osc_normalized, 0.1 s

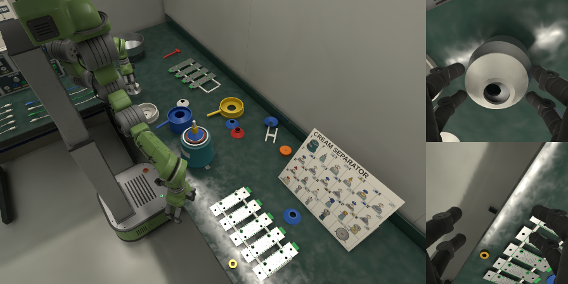R 96 -642 987, 0 0 -100, 86 51 0, 79, tips 19 -47 147, 18 48 147, -18 48 147, -18 -48 147. L 279 301 858, 0 -18 -98, 34 92 -17, 74, tips 18 45 147, 18 -45 147, -18 -45 147, -18 45 147. Base. Camera -53 -1101 1919, 35 54 -77, 83 -56 -2

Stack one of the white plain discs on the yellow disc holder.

[0.000, 0.000, 0.000, 0.000, 0.000, 0.000, -0.25, 0.000, 0.000, 0.000, 0.000, 0.000, 0.000, 0.000, 0.000, 0.000, 0.000, 0.000, 0.000, 0.000, 0.000, 0.000, -0.004, 0.000, 0.000, -0.17, 0.000, 0.000, 0.000, 0.000, 0.000, 0.000, 0.000, 0.000, 0.000, 0.000, 0.000, 0.000, 0.000, 0.000, 0.000]
